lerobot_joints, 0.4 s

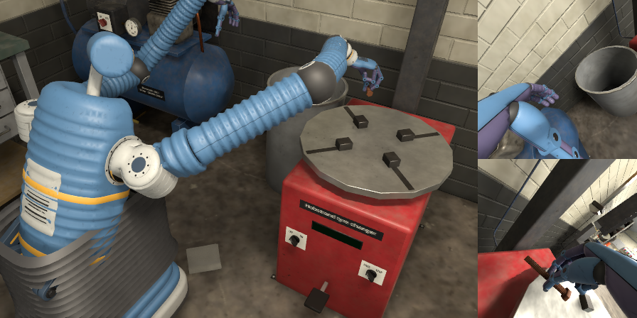R joints -27 139 41 74 67 -72 94, 1007 -580 769, 15 -23 -96, 48 -83 27, 11, tips 16 30 144, 24 56 142, 6 55 142, -9 36 58. L joints 109 9 -36 85 34 -116 39, 901 22 923, 0 0 -100, -100 0 0, 116, tips 15 27 139, 23 -111 142, 6 -111 142, -11 -112 137. Torso joints 30. Camera -512 -952 1584, 66 43 -62, 54 -84 -1
{"right_j1.pos": -26.8, "right_j2.pos": 138.9, "right_j3.pos": 41.4, "right_j4.pos": 74.1, "right_j5.pos": 67.5, "right_j6.pos": -71.8, "right_j7.pos": 93.8, "right_grip.pos": 9, "right_thumb_x.pos": 15.7, "right_thumb_y.pos": 30.0, "right_thumb_z.pos": 144.3, "right_index_x.pos": 23.7, "right_index_y.pos": 56.3, "right_index_z.pos": 142.1, "right_middle_x.pos": 6.4, "right_middle_y.pos": 55.1, "right_middle_z.pos": 142.1, "right_ring_x.pos": -8.9, "right_ring_y.pos": 35.7, "right_ring_z.pos": 57.6, "left_j1.pos": 109.3, "left_j2.pos": 8.5, "left_j3.pos": -36.2, "left_j4.pos": 84.6, "left_j5.pos": 33.6, "left_j6.pos": -115.6, "left_j7.pos": 39.0, "left_grip.pos": 100, "left_thumb_x.pos": 15.1, "left_thumb_y.pos": 26.8, "left_thumb_z.pos": 138.8, "left_index_x.pos": 23.0, "left_index_y.pos": -110.9, "left_index_z.pos": 142.2, "left_middle_x.pos": 6.0, "left_middle_y.pos": -110.8, "left_middle_z.pos": 142.1, "left_ring_x.pos": -10.5, "left_ring_y.pos": -111.5, "left_ring_z.pos": 137.5, "t1.pos": 30.2}

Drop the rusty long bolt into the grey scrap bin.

{"right_j1.pos": -28.6, "right_j2.pos": 138.6, "right_j3.pos": 45.7, "right_j4.pos": 77.9, "right_j5.pos": 60.9, "right_j6.pos": -67.3, "right_j7.pos": 92.5, "right_grip.pos": 0, "right_thumb_x.pos": 16.5, "right_thumb_y.pos": 39.4, "right_thumb_z.pos": 144.0, "right_index_x.pos": 22.8, "right_index_y.pos": 51.5, "right_index_z.pos": 140.4, "right_middle_x.pos": 6.4, "right_middle_y.pos": 51.1, "right_middle_z.pos": 141.1, "right_ring_x.pos": -8.8, "right_ring_y.pos": 35.8, "right_ring_z.pos": 57.5, "left_j1.pos": 109.5, "left_j2.pos": 8.5, "left_j3.pos": -36.2, "left_j4.pos": 84.5, "left_j5.pos": 33.6, "left_j6.pos": -115.7, "left_j7.pos": 39.0, "left_grip.pos": 100, "left_thumb_x.pos": 15.1, "left_thumb_y.pos": 26.8, "left_thumb_z.pos": 138.8, "left_index_x.pos": 23.0, "left_index_y.pos": -110.9, "left_index_z.pos": 142.2, "left_middle_x.pos": 6.0, "left_middle_y.pos": -110.8, "left_middle_z.pos": 142.1, "left_ring_x.pos": -10.5, "left_ring_y.pos": -111.5, "left_ring_z.pos": 137.5, "t1.pos": 29.0}
